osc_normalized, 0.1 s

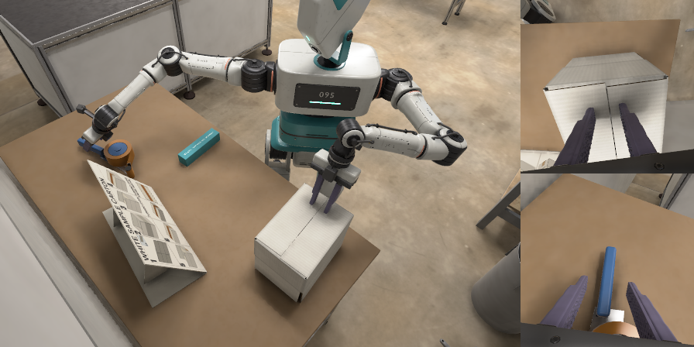R 135 -878 848, -24 -55 -80, -92 39 0, 64. L 450 -3 988, 22 -15 -96, 56 83 0, 39. Base. Camera 1043 -170 1853, -63 -2 -78, -7 100 3

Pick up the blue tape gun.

[-0.007, -0.014, -0.057, 0.000, 0.000, 0.000, 0.01, 0.000, 0.000, 0.000, 0.000, 0.000, 0.000, 0.38, 0.000, 0.000, 0.000]
